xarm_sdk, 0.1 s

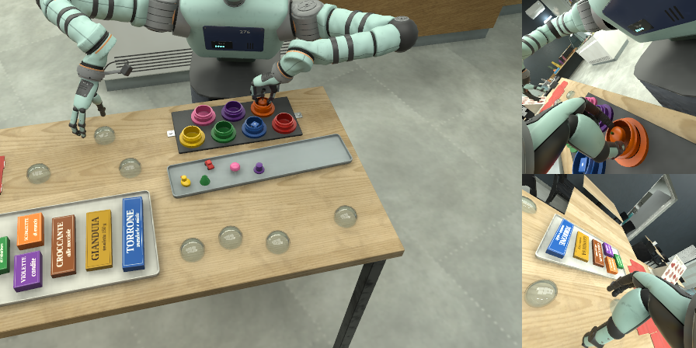R 594 -340 931, 0 0 -100, 90 -43 0, 71, tips 13 -3 105, 18 81 106, 4 81 105. L 387 93 847, 0 0 -100, 9 100 0, 14, tips 13 -20 104, 14 -56 104, 6 -37 57. Base. Camera 1514 69 1822, -65 2 -76, -1 100 3
right.set_servo_cartesian([594.5, -340.1, 931.4, -179.9, -0.2, 64.8])
right.set_gripper_position(752)
right.move_thumb(13.0, -2.8, 104.7)
right.move_index(18.0, 81.3, 105.8)
right.move_middle(3.5, 80.9, 105.2)
left.set_servo_cartesian([386.9, 93.1, 847.0, 180.0, -0.1, 175.1])
left.set_gripper_position(148)
left.move_thumb(12.9, -20.0, 103.8)
left.move_index(13.7, -56.5, 104.4)
left.move_middle(5.6, -36.7, 56.6)
base.move(0.0, 0.0, 0.0)

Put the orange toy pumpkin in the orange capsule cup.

right.set_servo_cartesian([594.7, -340.2, 931.3, -179.9, -0.2, 64.8])
right.move_index(18.0, 81.5, 105.7)
right.move_middle(3.6, 81.1, 105.2)
left.set_servo_cartesian([386.9, 93.1, 846.1, 180.0, -0.1, 175.1])
left.set_gripper_position(261)
left.move_thumb(12.8, -13.6, 103.9)
left.move_index(13.6, -64.0, 104.7)
left.move_middle(5.6, -36.7, 57.3)
